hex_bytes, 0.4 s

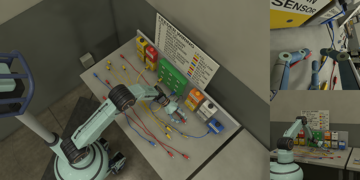R 246 1295 355, 70 50 -52, -31 -44 -84, 31, tips 0 -24 147, 20 12 147, -21 12 147. Base. Camera 1343, -5 92 40, 100 5 0

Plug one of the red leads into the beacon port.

7367668C08247FC7F0DE08008417F37BD7D97ED83F7D97ED800800800
